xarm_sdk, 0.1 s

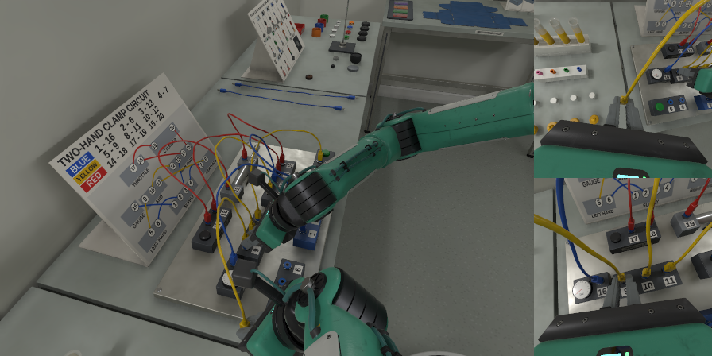R 642 -42 76, 59 -2 -80, -4 -100 0, 12. L 549 189 170, 57 -16 -81, -26 -96 0, 12. Base. Camera 436 429 684, 25 -72 -65, -94 -33 -1
right.set_servo_cartesian([642.0, -42.2, 76.5, -180.0, -36.4, -2.2])
right.set_gripper_position(92)
left.set_servo_cartesian([548.7, 188.7, 169.7, 179.9, -36.2, -15.3])
left.set_gripper_position(92)
base.move(0.0, 0.0, 0.0)

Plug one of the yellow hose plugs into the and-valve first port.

right.set_servo_cartesian([642.6, -43.6, 68.6, -180.2, -36.1, -2.2])
right.set_gripper_position(0)
left.set_servo_cartesian([549.0, 188.7, 169.5, 179.9, -36.1, -15.3])
left.set_gripper_position(0)
base.move(-0.1, 0.1, 0.0)
